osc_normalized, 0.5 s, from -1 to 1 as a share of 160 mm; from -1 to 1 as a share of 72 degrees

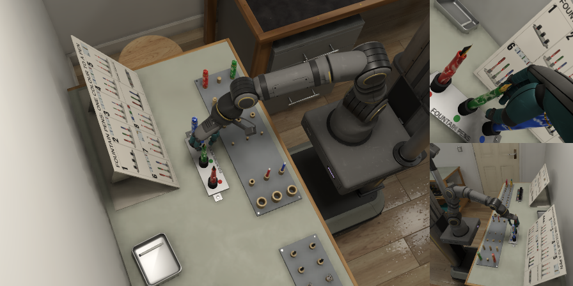R 553 -36 965, 0 0 -100, 100 1 0, 19, tips 13 23 105, 18 57 106, 3 53 105. Base. Camera 776 476 2148, -19 -39 -90, -92 38 3

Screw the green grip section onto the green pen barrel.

[0.043, 0.056, -0.003, 0.000, 0.000, 0.000, 0.53, 0.000, 0.000, 0.000, 0.002, 0.005, -0.002, 0.000, 0.000, 0.000, 0.000, 0.000, 0.000]
